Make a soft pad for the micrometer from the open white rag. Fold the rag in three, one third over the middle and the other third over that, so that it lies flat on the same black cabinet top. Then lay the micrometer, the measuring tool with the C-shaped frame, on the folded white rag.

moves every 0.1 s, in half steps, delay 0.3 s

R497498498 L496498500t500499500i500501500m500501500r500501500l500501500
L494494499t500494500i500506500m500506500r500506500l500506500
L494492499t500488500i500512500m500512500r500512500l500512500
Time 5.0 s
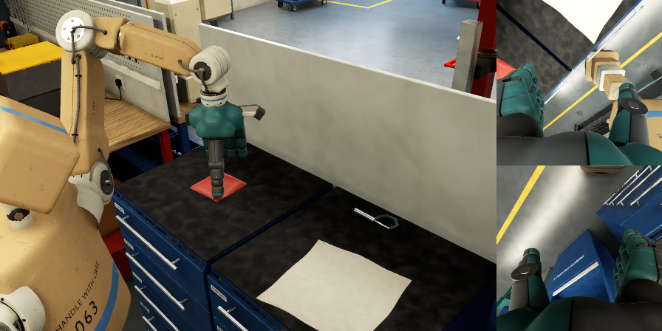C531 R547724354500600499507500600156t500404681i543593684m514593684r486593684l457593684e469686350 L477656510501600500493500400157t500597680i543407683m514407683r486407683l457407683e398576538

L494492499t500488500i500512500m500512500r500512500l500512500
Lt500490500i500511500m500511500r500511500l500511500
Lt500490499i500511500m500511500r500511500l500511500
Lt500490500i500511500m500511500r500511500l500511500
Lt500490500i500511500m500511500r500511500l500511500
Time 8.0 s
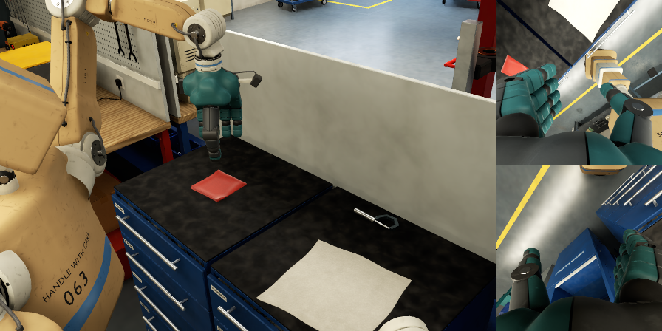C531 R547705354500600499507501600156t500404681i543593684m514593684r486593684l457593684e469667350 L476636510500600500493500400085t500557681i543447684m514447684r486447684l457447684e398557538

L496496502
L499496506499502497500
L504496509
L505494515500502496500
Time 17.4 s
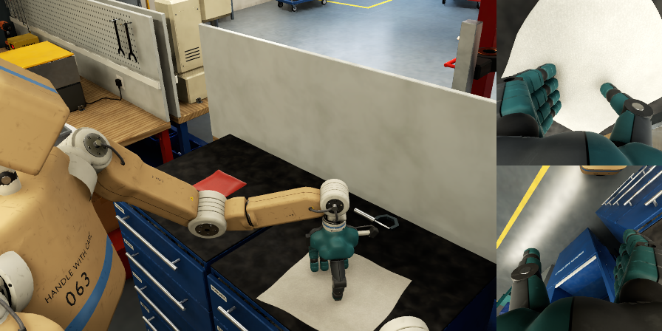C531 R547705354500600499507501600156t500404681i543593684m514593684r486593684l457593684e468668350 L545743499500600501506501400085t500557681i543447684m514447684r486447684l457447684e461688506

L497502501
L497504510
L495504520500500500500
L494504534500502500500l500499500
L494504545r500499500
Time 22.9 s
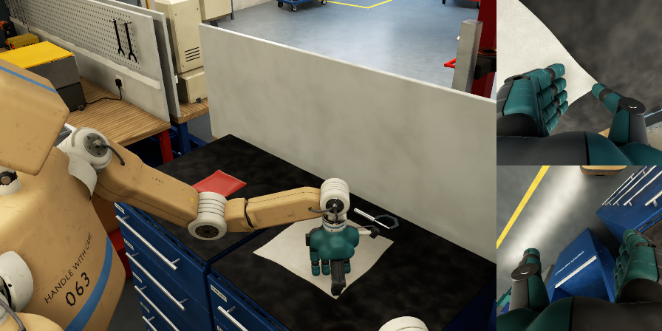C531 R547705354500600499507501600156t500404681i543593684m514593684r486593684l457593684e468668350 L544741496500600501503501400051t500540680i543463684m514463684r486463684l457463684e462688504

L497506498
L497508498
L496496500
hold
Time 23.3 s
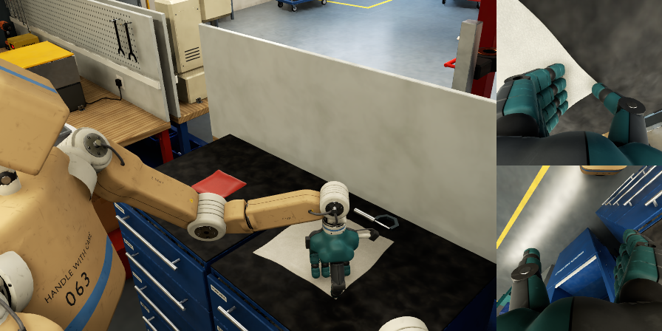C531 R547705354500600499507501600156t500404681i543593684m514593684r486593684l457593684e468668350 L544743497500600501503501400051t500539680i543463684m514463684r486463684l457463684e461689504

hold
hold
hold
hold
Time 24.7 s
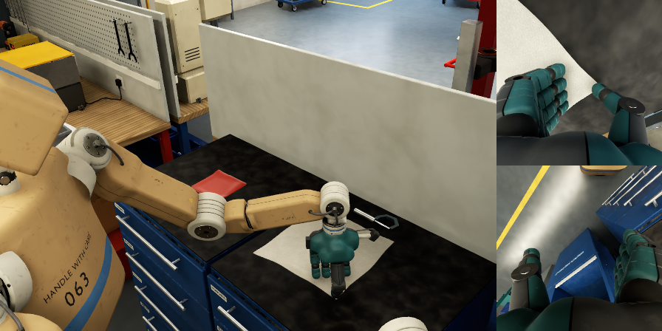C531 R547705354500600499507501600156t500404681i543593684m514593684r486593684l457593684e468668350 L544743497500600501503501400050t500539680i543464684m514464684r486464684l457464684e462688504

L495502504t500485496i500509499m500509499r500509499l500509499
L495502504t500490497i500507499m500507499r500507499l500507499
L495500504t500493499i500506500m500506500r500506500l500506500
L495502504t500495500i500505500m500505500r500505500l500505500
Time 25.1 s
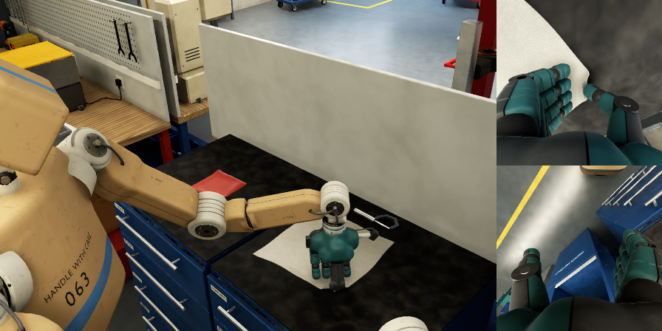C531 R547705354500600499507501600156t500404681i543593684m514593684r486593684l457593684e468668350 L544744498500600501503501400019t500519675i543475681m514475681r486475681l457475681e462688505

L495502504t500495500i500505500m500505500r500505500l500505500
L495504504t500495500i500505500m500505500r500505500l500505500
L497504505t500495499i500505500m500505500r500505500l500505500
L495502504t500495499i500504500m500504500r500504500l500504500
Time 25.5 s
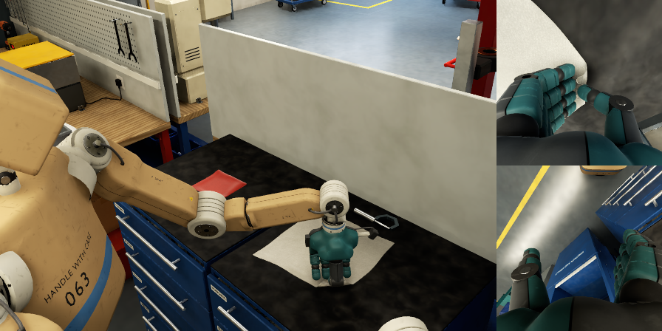C531 R547705354500600499507501600156t500404681i543593684m514593684r486593684l457593684e468668350 L544744500500600501503501400002t500510673i543483681m514483681r486483681l457483681e461688506

L495502504t500495499i500504500m500504500r500504500l500504500
L495504504t500494498i500504499m500504499r500504499l500504499
L495504504t500493498i500504499m500504499r500504499l500504499
L496504507
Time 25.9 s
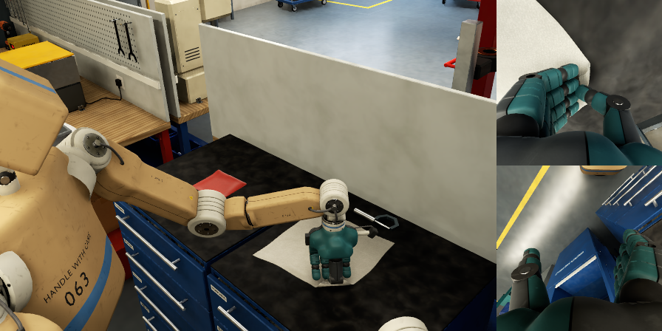C531 R547705354500600499507501600156t500404681i543593684m514593684r486593684l457593684e468668350 L544744501500600501503501400000t500506673i543488680m514488680r486488680l457488680e461688506

L496504507t500493497i500504499m500504499r500504499l500504499
Lt500492497
L495504504
hold
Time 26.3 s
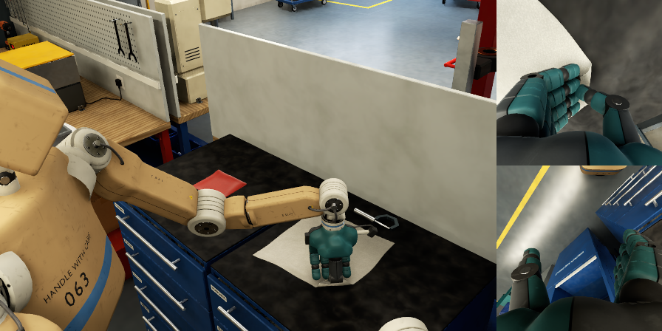C531 R547705353500600499507501600156t500404681i543593684m514593684r486593684l457593684e468668350 L544744502500600501503501400000t500505674i543490680m514490680r486490680l457491680e461688507

L495504501i500504499m500504499r500504499l500504499
hold
Lt500491496
Lm500505499r500505499
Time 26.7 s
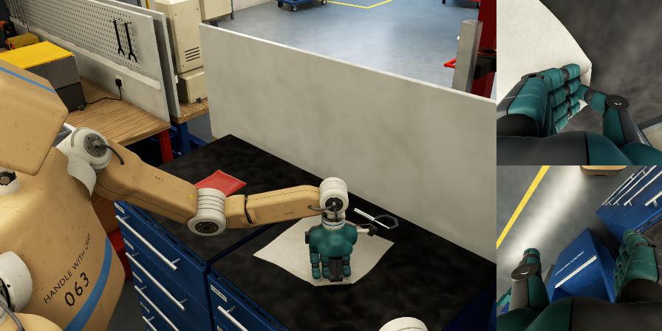C531 R547705354500600499507501600156t500404681i543593684m514593684r486593684l457593684e468668350 L544744503500600501503501400000t500505674i543491681m514491681r486491681l457491681e461687508

Li500505499l500505499
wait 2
L496500502498508499500m500505498r500505498
L500496507498514499500t500490495i500505498l500505498
L505488512500520500500
L508478514500526500500
R494496499 L510470515499532497500t500490496
L510470515499532497500
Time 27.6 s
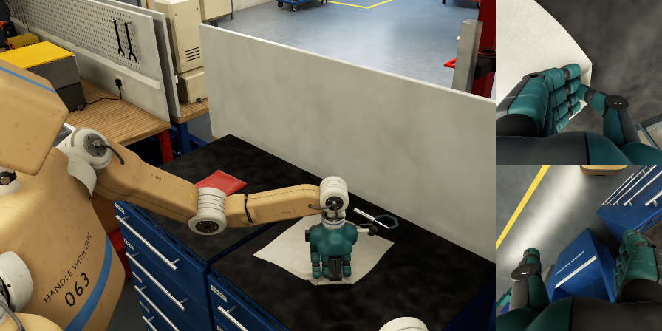C531 R547705354500600499507501600156t500404681i543593684m514593684r486593684l457593684e468668350 L545744504500600500498500400000t500506674i543491681m514491681r486491681l457491681e462687508

L510474518498534499500
L514478520500534500500t500490495m500506498r500506498
L516486524500534500500i500506498l500506498
L512494519500526500500t500506506i500501502m500501502r500501502l500501502
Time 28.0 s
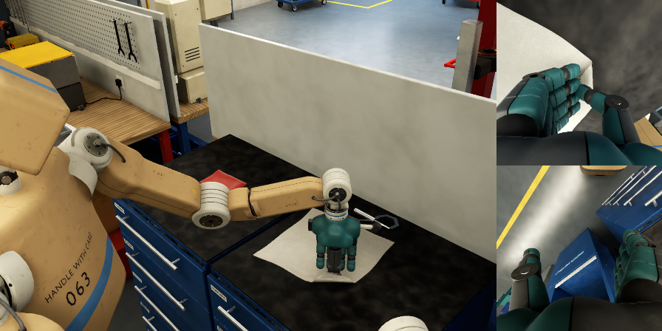C531 R547705354500600499507501600156t500404681i543593684m514593684r486593684l457593684e468668350 L547740507500600500479500402000t500505675i543491681m514491681r486491681l457491681e464684510

L504496509501512498500
Lt500505505
L495494497t500498500i500503499m500503499r500503499l500503499
Lt500495497i500504498m500504498r500504498l500504498
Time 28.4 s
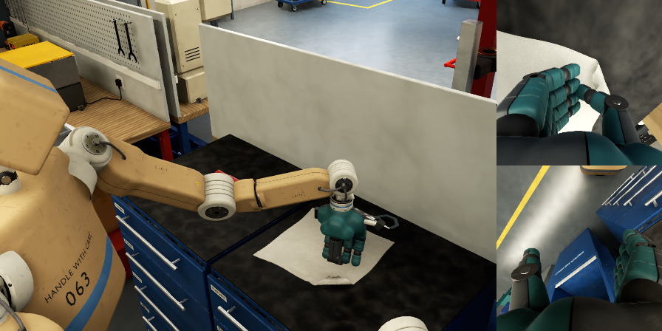C531 R547705354500600499507501600156t500404681i543593684m514593684r486593684l457593684e468668350 L551737512499600499454499411000t500506676i543491682m514491682r486491682l457491682e468678512

L495496497t500499499i500502499m500502499r500502499l500502499
L493496496500498500500t500501500i500501500m500501500r500501500l500501500
L490494489500490500500t500509502i500492501m500493501r500493501l500492501
L486494480500480500500t500518502i500486500m500480501r500480501l500486500
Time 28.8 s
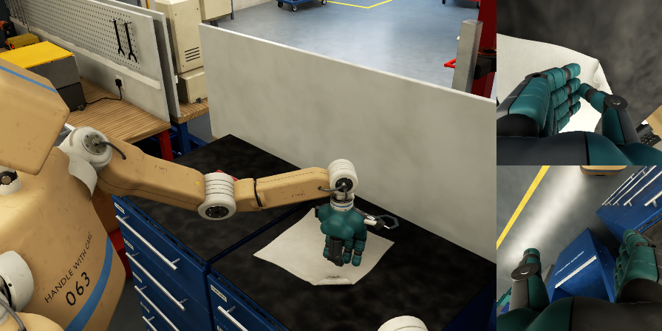C531 R547705354500600499507501600156t500404681i543593684m514593684r486593684l457593684e468668350 L552737512500600500453500412000t500509679i543492683m514492683r486492683l457492683e468678512

R494496499 L482494475500474500500t500524501i500480500m500474500r500474500l500480500
L481492470500470500500t500525500
L482492468500470500500i500485500m500485500r500485500l500485500
L482494468502470501500
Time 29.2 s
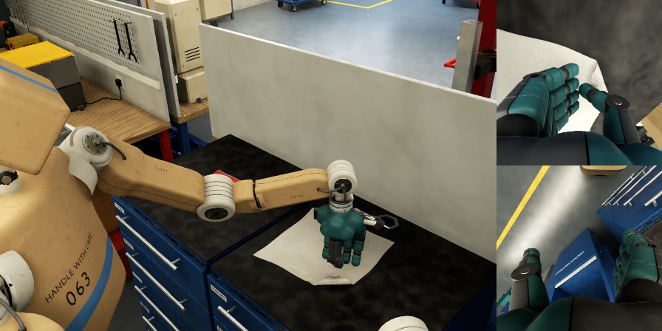C531 R547705354500600499507501600156t500404681i543593684m514593684r486593684l457593684e468668350 L550737510500600500460500409004t500515680i543486684m514486684r486486684l457486684e467680511

L481494473502468501500i500495500m500495500r500495500l500495500
L482492471500470500500
L483494474500474500500
L486494480500478500500
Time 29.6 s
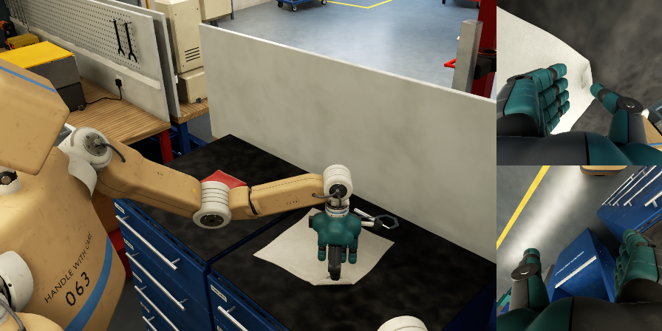C531 R547705354500600499507501600156t500404681i543593684m514593684r486593684l457593684e468668350 L547736504500600501481501402046t500537680i543465684m514465684r486465684l457465684e464684509

L491496488
hold
L497496498500500500500
hold
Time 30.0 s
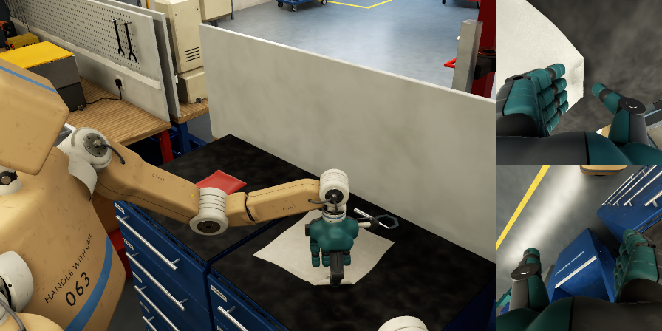C531 R547705354500600499507501600156t500404681i543593684m514593684r486593684l457593684e468668350 L544736499500600501502501400051t500540680i543464684m514464684r486464684l457464684e462687507

hold
L496496500
hold
L496496500
L496496500
hold
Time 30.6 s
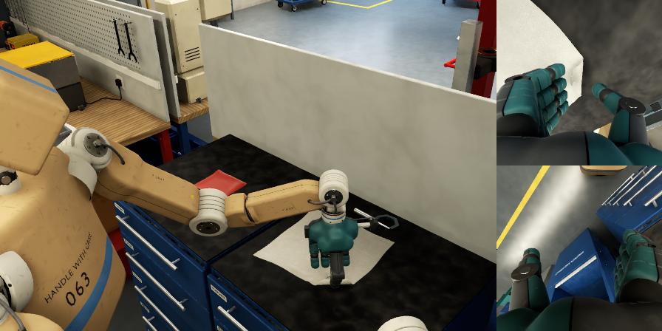C531 R547705354500600499507501600156t500404681i543593684m514593684r486593684l457593684e468668350 L544736499500600501503501400051t500540680i543464684m514464684r486464684l457464684e462687507

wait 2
L497500498
L498504499
L497508501
L497506501
L497508498
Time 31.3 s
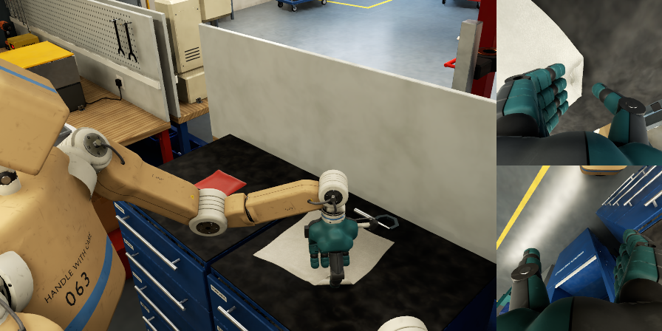C531 R547705354500600499507501600156t500404681i543593684m514593684r486593684l457593684e468668350 L544736499500600501503501400051t500540680i543464684m514464684r486464684l457464684e462687507

L497508498
L497508498
L498506499
L498506499
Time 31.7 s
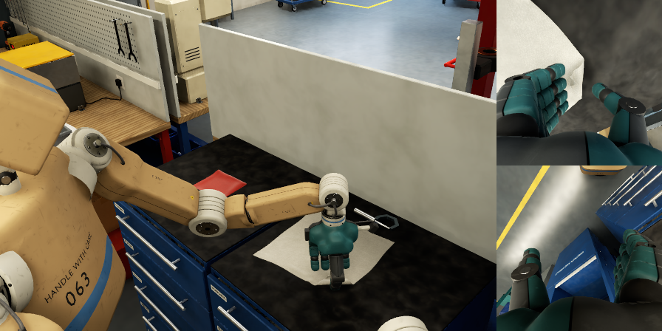C531 R547705354500600499507501600156t500404681i543593684m514593684r486593684l457593684e468668350 L544739499500600501503501400051t500540680i543464684m514464684r486464684l457464684e462687506

L497506498
L497508498
L496508500
L496508500
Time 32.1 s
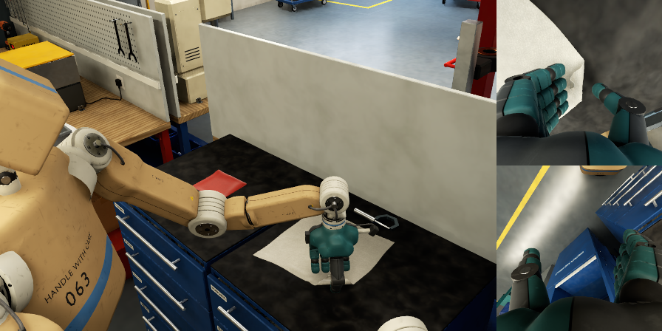C531 R547705354500600499507501600156t500404681i543593684m514593684r486593684l457593684e468668350 L544741499500600501503501400051t500540680i543464684m514464684r486464684l457464684e462688506

L497508498
L496496500
hold
L498496499
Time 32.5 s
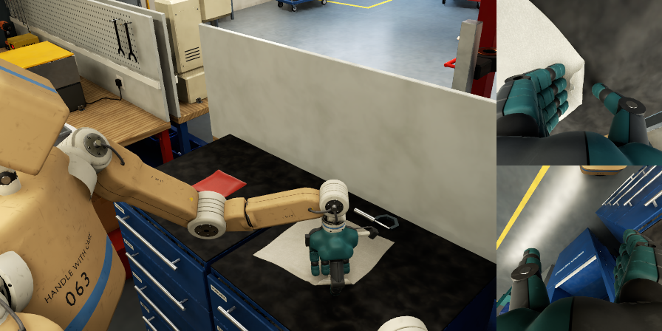C531 R547705354500600499507501600156t500404681i543593684m514593684r486593684l457593684e468668350 L544743499500600501503501400051t500540680i543464684m514464684r486464684l457464684e461688505

hold
R494496499
hold
hold
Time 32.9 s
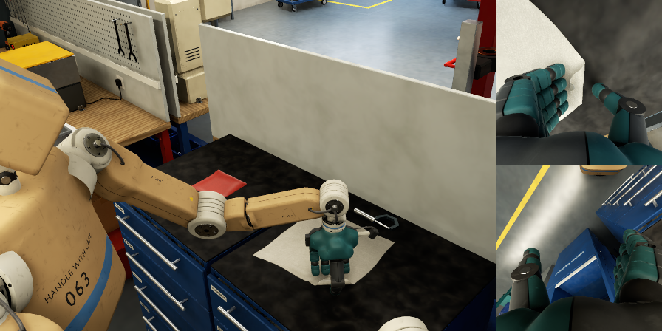C531 R547705354500600499507501600156t500404681i543593684m514593684r486593684l457593684e468668350 L544743499500600501503501400051t500540680i543463684m514463684r486463684l457463684e461688505

L495498497
L495502497497498501500
L494504499
Li500501500m500501500r500501500l500501500
L496506500500500500500t500499500
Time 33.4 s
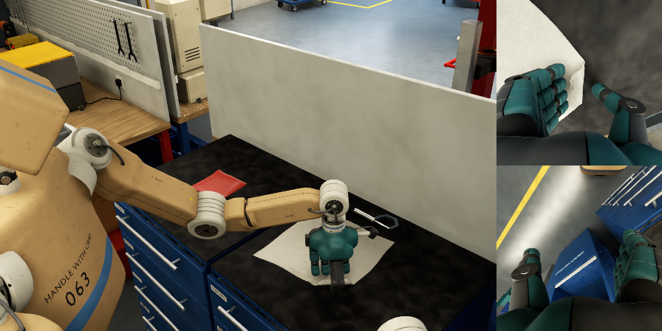C531 R547705354500600499507501600156t500404681i543593684m514593684r486593684l457593684e468668350 L544743499500600501503501400051t500540680i543463684m514463684r486463684l457463684e461688505

L496504502t500495499i500503499m500503499r500503499l500503499
L494504506t500488498i500505499m500505499r500505499l500505499
L495504509t500480495i500509498m500509498r500509498l500509498
L495504509
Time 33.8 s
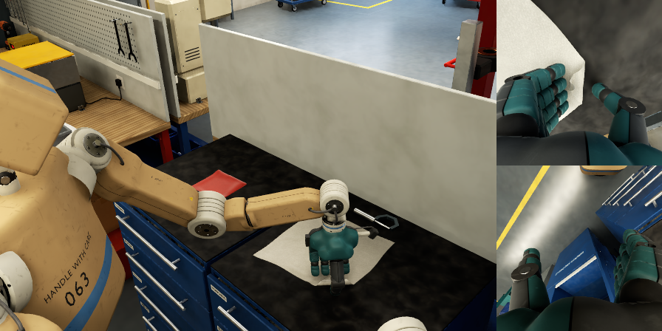C531 R547705354500600499507501600156t500404681i543593684m514593684r486593684l457593684e468668350 L544743499500600501503501400050t500540680i543464684m514464684r486464684l457464684e462688505

L494502506t500482494i500509498m500509498r500509498l500509498
L495502504t500490497i500507499m500507499r500507499l500507499
L495500504t500507505i500498502m500498502r500498502l500498502
L495500504t500507506i500500503m500500503r500500503l500500503
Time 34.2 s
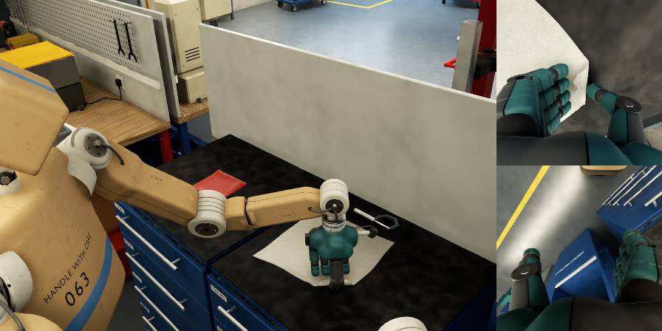C531 R547705354500600499507501600156t500404681i543593684m514593684r486593684l457593684e468668350 L544744500499600501504501400033t500529678i543470682m514470682r486470682l457470682e461688506

L494502506i500500502m500500502r500500502l500500502
L495506509t500500502i500502501m500502501r500502501l500502501
L495506509t500498501i500504500m500504500r500504500l500504500
L496506511t500497500
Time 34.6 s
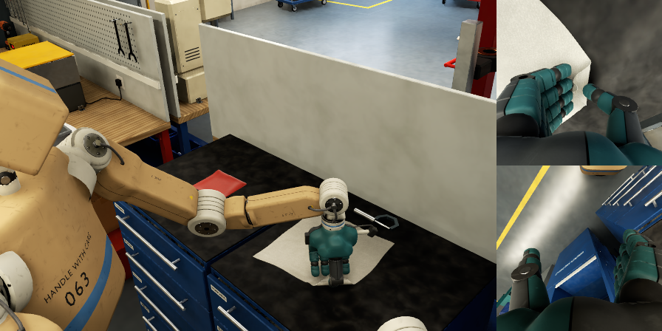C531 R547705354500600499507501600156t500404681i543593684m514593684r486593684l457593684e468668350 L544744501500600501504501400022t500523678i543475682m514475682r486475682l457475682e461688507

L496506511t500496500i500504500m500504500r500504500l500504500
L494504510i500504500m500504500r500504500l500504500
L493504512t500496501
L494504510t500496501i500503501m500503501r500503501l500503501
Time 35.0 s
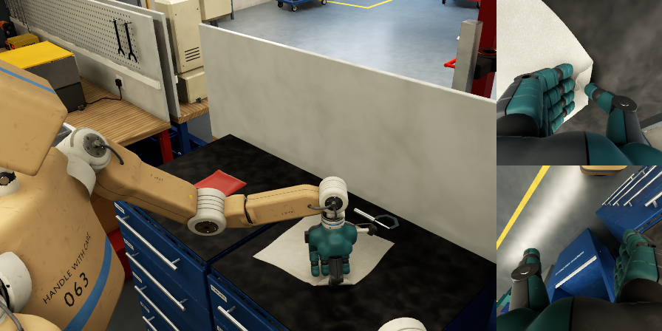C531 R547705353500600500507500600156t500404681i543593684m514593684r486593684l457593684e468668350 L544743503500600500503500400020t500524680i543479683m514479683r486479683l457479683e461687508

L494504510i500503501m500503501r500503501l500503501
L494506510t500495500i500504500m500504500r500504500l500504500
L493506508t500494500i500505500m500505500r500505500l500505500
L494504506i500505500m500505500r500505500l500505500
